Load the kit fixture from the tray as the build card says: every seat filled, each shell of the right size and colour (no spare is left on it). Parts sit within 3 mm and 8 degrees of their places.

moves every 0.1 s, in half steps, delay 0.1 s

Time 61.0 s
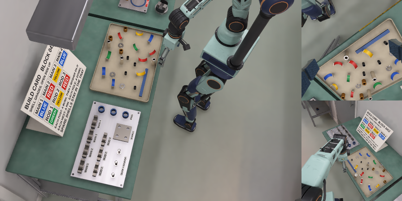C565 R553849469495600493444492418138e618739515

hold
B500501500
B500503502
B500507504
B501510506
B501514507
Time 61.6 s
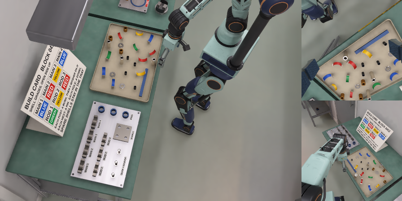C565 R553848467495600493444492417138e618739514

B501517509
B501520511
B502523512
B502526514
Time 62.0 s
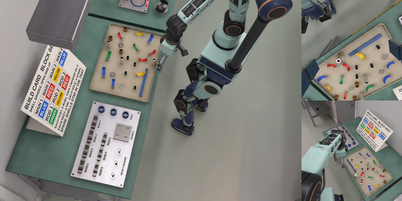C565 R550849459496600493447492416138e613739508

B502528515
B501530516
B501533517
B502535519
